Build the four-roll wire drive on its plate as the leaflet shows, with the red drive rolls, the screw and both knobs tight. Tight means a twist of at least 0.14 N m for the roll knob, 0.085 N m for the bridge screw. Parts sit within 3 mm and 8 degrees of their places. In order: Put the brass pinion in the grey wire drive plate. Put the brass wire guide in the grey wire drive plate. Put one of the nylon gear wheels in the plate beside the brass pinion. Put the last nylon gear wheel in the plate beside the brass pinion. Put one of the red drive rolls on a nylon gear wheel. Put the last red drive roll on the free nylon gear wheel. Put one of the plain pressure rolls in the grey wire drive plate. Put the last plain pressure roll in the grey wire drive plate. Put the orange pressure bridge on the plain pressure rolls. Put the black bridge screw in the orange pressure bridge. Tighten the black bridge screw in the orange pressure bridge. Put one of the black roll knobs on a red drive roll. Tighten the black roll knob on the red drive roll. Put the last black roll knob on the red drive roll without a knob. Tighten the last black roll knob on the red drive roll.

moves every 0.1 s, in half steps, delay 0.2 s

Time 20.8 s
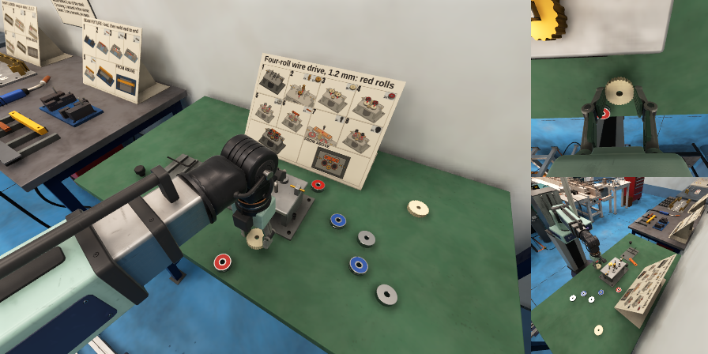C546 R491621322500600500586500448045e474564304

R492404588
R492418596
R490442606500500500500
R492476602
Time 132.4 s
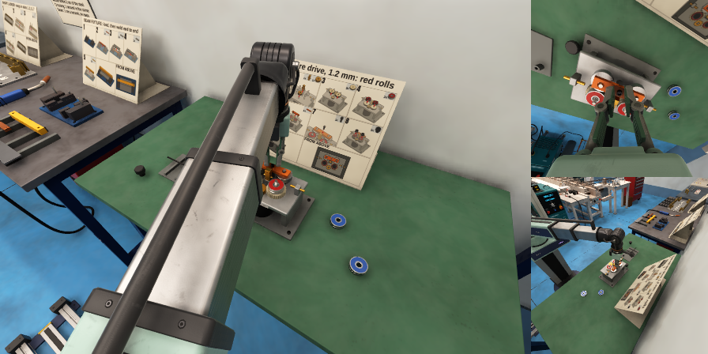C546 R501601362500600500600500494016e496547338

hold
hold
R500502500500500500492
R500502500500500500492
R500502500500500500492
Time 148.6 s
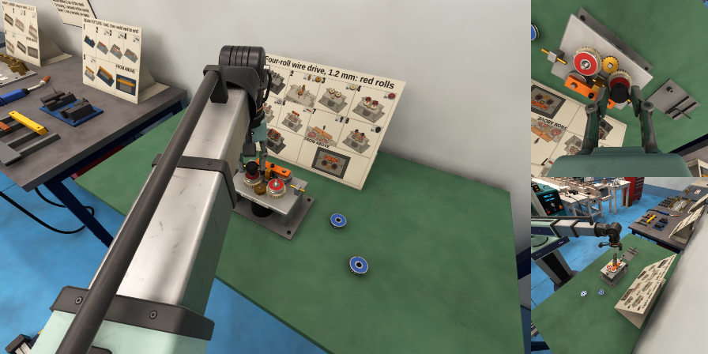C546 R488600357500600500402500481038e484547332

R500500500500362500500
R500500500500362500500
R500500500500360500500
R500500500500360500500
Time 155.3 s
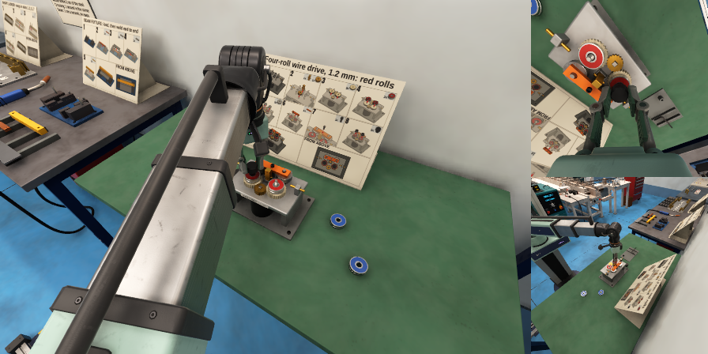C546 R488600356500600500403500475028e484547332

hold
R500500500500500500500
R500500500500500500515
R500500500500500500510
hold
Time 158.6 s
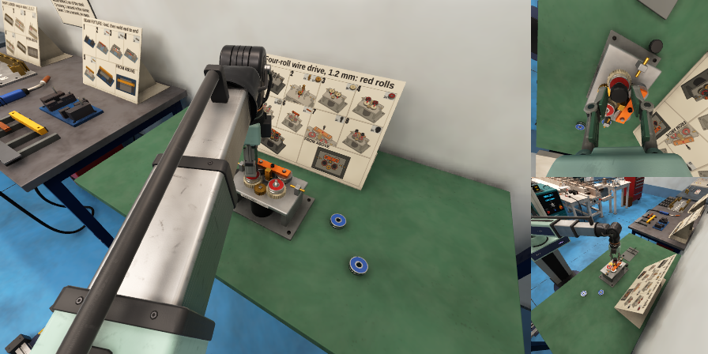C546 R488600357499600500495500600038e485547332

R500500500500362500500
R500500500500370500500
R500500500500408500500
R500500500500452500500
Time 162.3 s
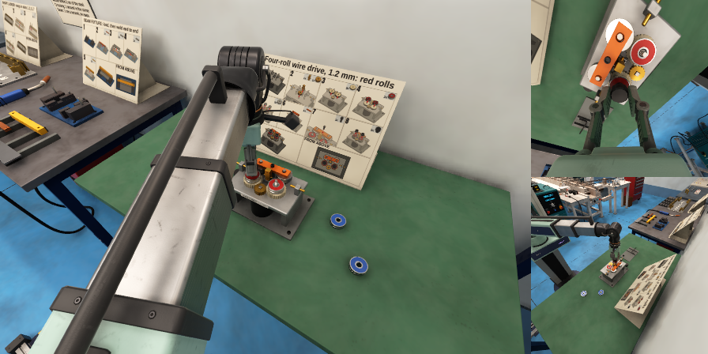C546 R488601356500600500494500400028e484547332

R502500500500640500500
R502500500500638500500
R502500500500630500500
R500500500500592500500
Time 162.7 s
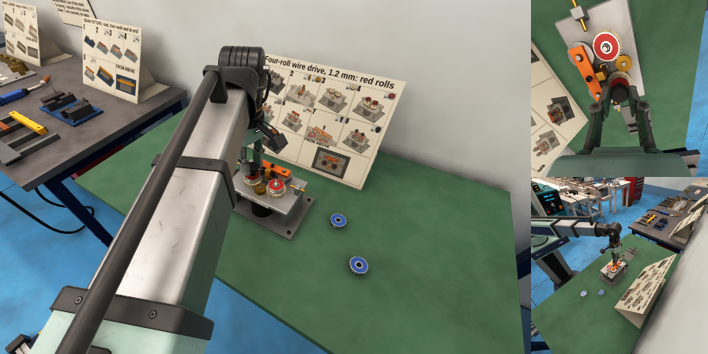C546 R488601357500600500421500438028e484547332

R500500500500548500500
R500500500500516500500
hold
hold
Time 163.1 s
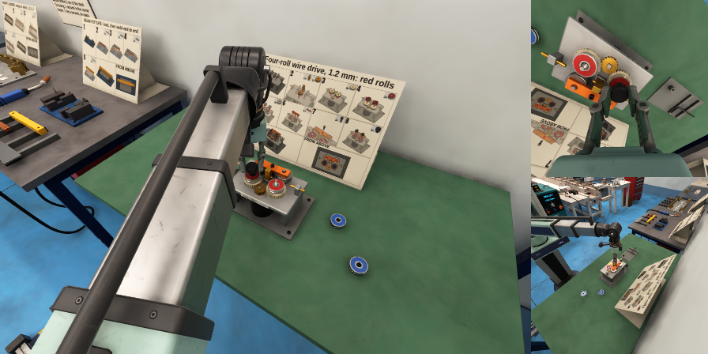C546 R488601357500600500400500494028e484547332

R500500500500500500514
R500500500500500500510
hold
hold
R500500500500492500500
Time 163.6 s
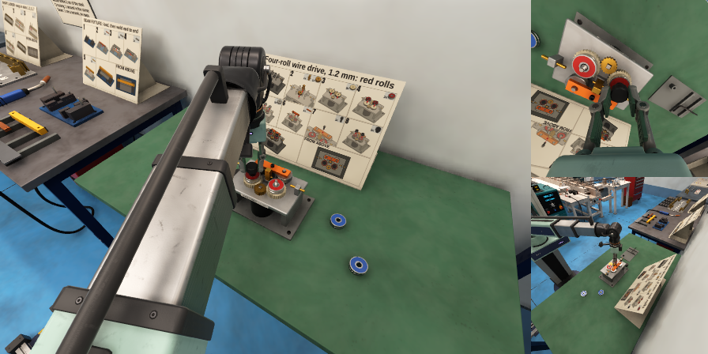C546 R488601357500600500400500496029e484547332

R500500500500456500500
R500500500500416500500
R500500500500386500500
R500500500500376500500
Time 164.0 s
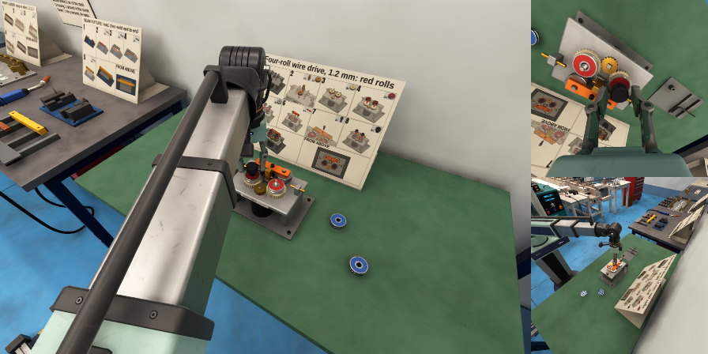C546 R488601357500600500401500488038e484547332

R500500500500374500500
R500500500500374500500
R500500500500372500500
R500500500500372500500
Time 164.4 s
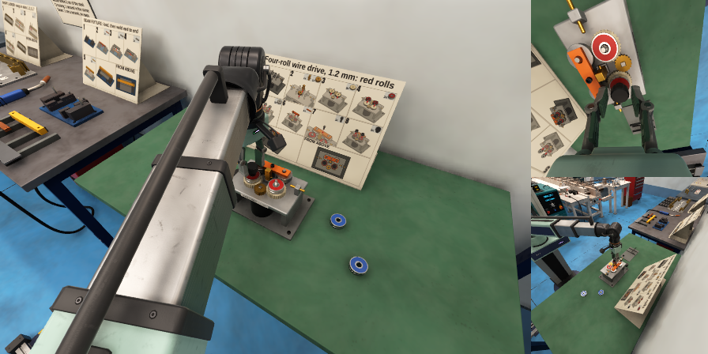C546 R488601357500600500432500427038e484547332

R500500500500372500500
R500500500500380500500
R500500500500416500500
R500500500500456500500
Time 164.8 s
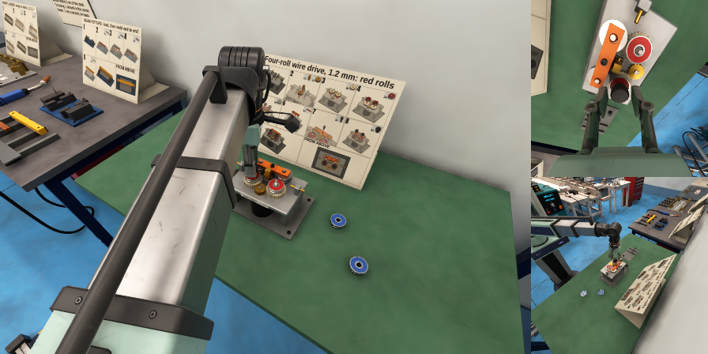C546 R488601357500600500502500400038e484547332

hold
hold
hold
R500500500500500500484
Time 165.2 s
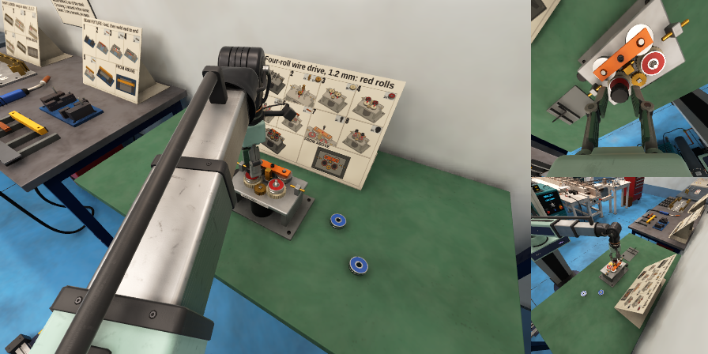C546 R488601357500600500539500408038e484547332

hold
hold
hold
hold
hold
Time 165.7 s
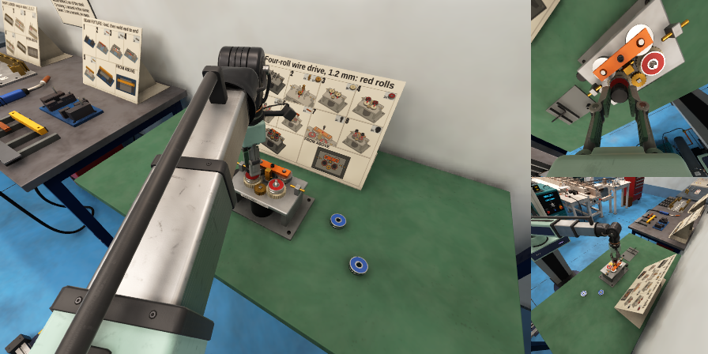C546 R488601356500600500539500408028e484547332

R500500500500508500500
R500500500500548500500
R500500500500592500500
R500500500500624500500
R500500500500636500500
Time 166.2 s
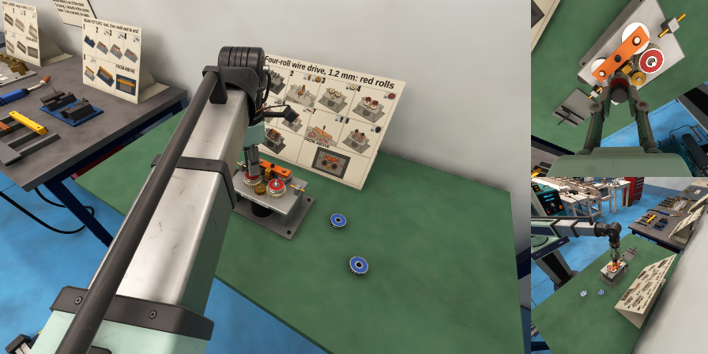C546 R488601356500600500525500403027e484547332

R500500502500638500500
R500500502500640500500
R500500502500640500500
R500500502500632500500
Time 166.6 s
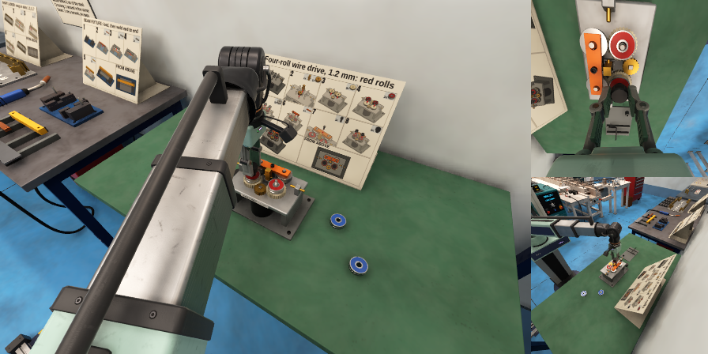C546 R488601356500600500448500415027e484547332

R500500502500594500500
hold
R502500500500518500500
hold
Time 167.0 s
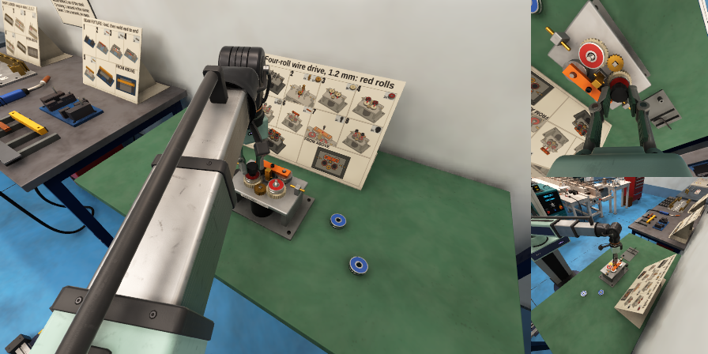C546 R488601357500600500406500467029e484547332

hold
R500500500500502500515
hold
hold
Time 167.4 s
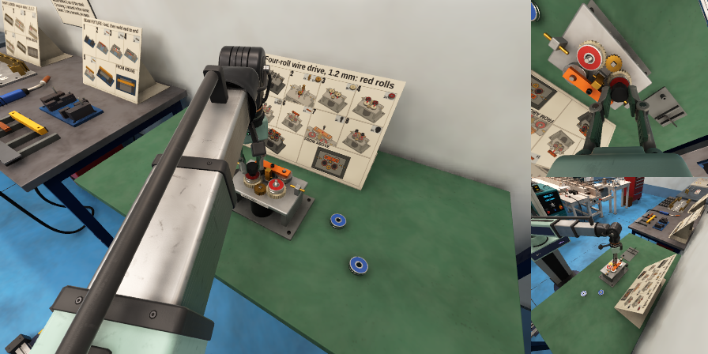C546 R488601357500600500404500470028e484547332

hold
R500498500
R500484500
R498470504500496500500
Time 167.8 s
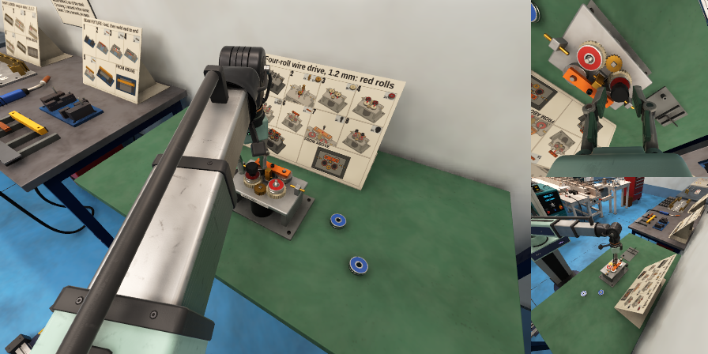C546 R488601357500600500404500471043e484547332

R481466528500472500500
R461476559500444500500
R446498585500422500500
R440518593500412500500
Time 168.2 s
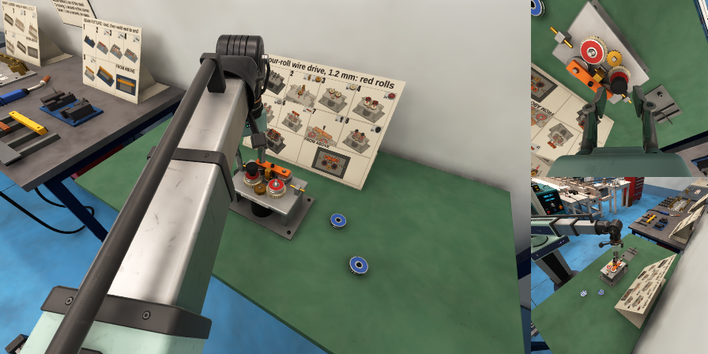C546 R487596359500600500407500463043e484544334

R446538587500416500500
R453554573500426500500
R471568551500446500500
R485576530500466500500
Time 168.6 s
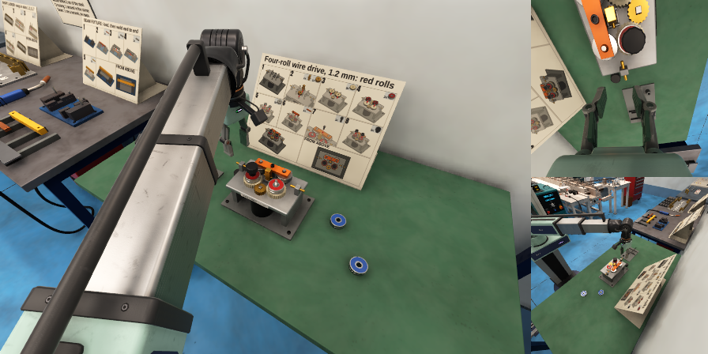C546 R477600374500600499436500423043e476545348

R498576512502482500500
R506574502
R508570496
R508562494
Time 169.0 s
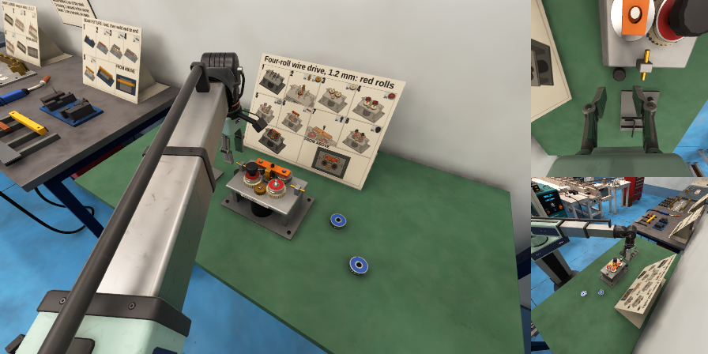C546 R474613380501600500454500411043e472556355

R504540496
R502520498
hold
R500500500
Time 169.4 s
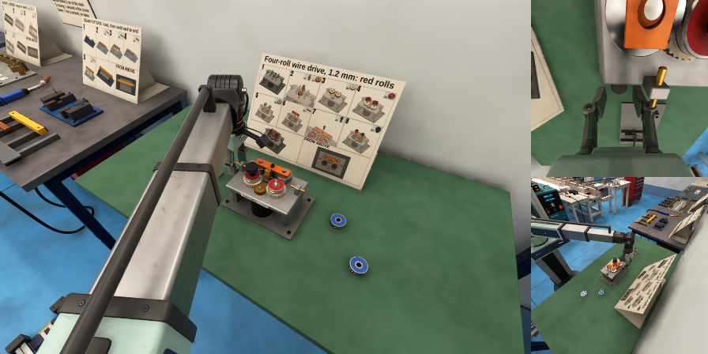C546 R476622379501600500454500411043e473565354

hold
R500500500
R500512500
R500522502
R500530502
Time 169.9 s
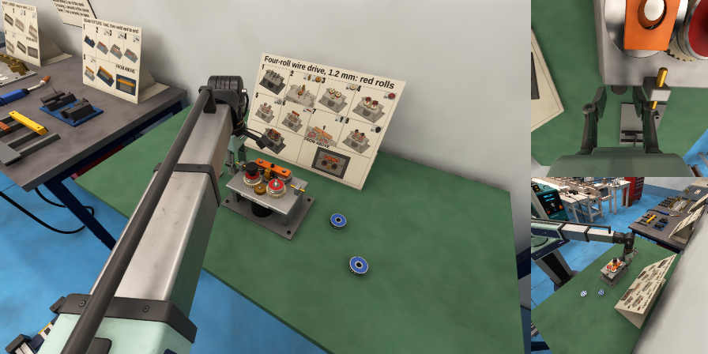C546 R476623379501600500454500411043e473566354

R500530502
R500522500
hold
hold
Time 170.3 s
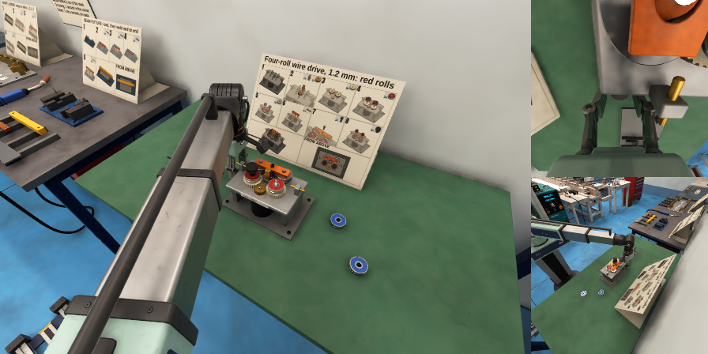C546 R476627379501600500454500411043e474570354

hold
R500500500500500500479
hold
hold
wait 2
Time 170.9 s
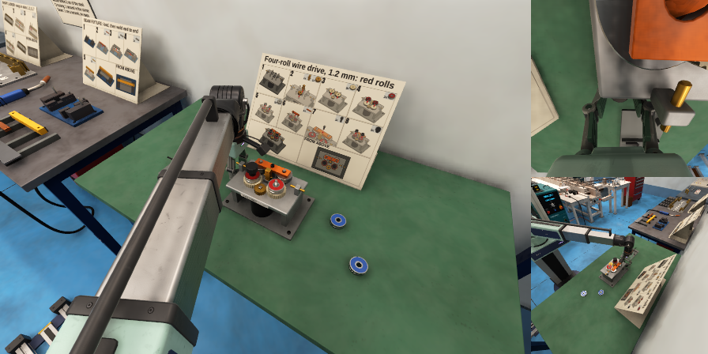C546 R476628379501600500454500411043e474571354

hold
R498494500
R494466502
R490432504498500502500
R488398506498496502500
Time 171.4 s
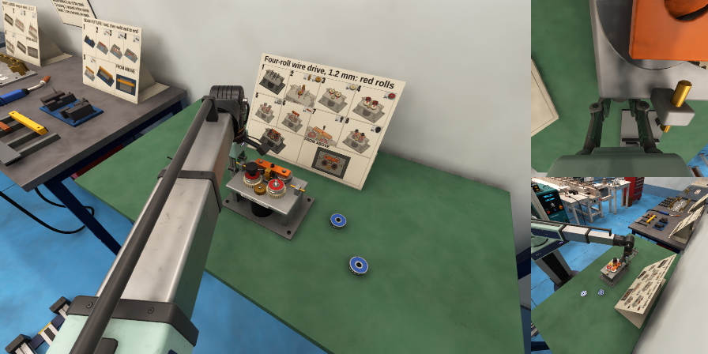C546 R476628379501600500454500411028e474571354

R488382506500486502500
R494382500500456500500
R502394492500426500500
R512418486500404500500
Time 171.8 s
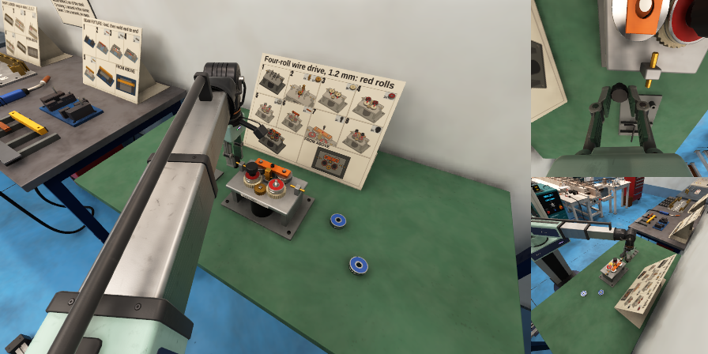C546 R474613380500600500457500410028e472558355

R516438482500396500500
R518454480500394500500
R518462480500394500500
R520470480498392500500
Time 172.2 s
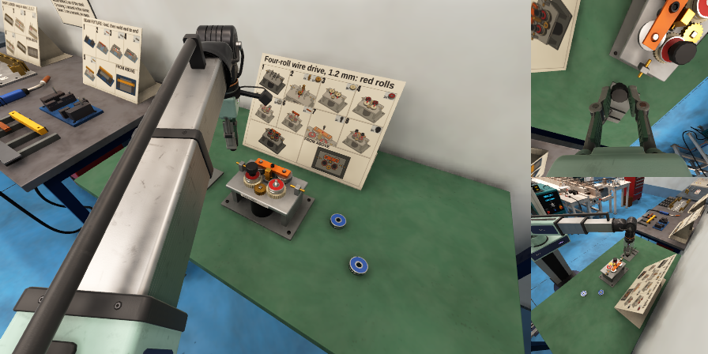C546 R475597378500600500505500400028e473544354

R520474480498392498500
R522478478500392498500
R522480476500394500500
R524484474500394500500
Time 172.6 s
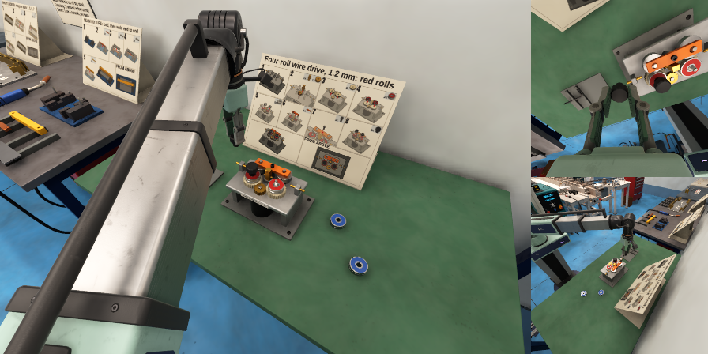C546 R478591375500600499564500424028e476539350

R522488476500392500500
R522492476500392500500
R524494474500392500500
R526496474500394500500
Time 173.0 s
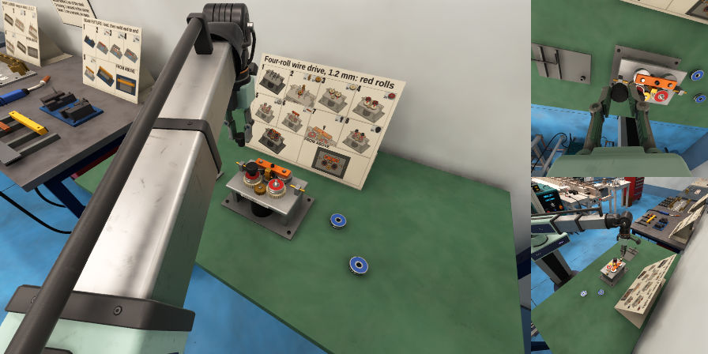C546 R482588370500600500597500478028e479536346

R527498471500394500500
R525500472500392498500
R525502472500392498500
R527504469500392498500
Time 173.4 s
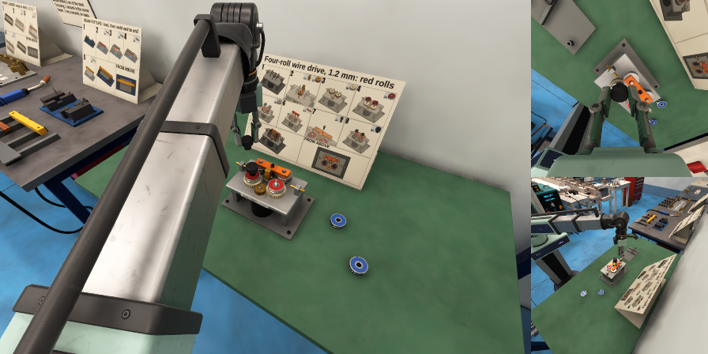C546 R486587366500600500591500541028e483535341

R529504469500394500500
R529506469500392500500
R527506471500392500500
R525508472500392500500
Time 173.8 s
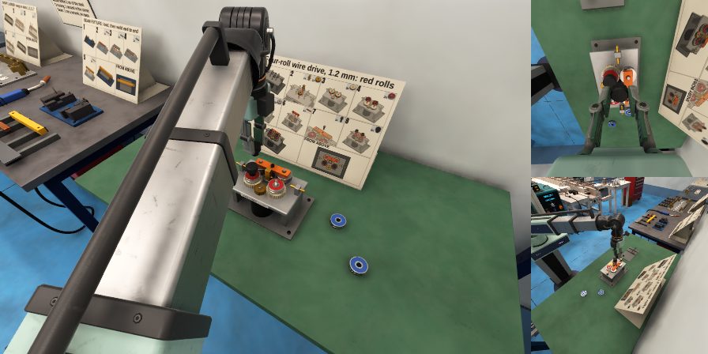C546 R491588360501600500548499588028e487536336

R527508469500392500500
R527508469500392500500
R527508469500392500500
R527512469500394498500
